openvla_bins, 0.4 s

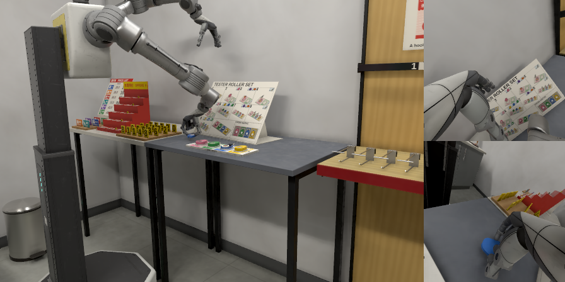R -111 -32 1812, 1 99 15, -93 -5 37, 22, tips 15 23 123, 17 73 124, 7 49 69, -11 46 61. L -14 -501 1754, 2 98 19, -81 13 -57, 104, tips 9 10 133, 25 -112 135, 7 -113 135, -11 -113 131. Base. Camera 1196, -3 -98 -19

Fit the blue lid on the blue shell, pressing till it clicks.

128 124 127 128 128 128 16 128 128 128 128 128 128 128 128 127 128 129 127 128 128 128 128 128 128 255 128 128 128 128 128 128 128 128 128 128 128 128 128 128 128
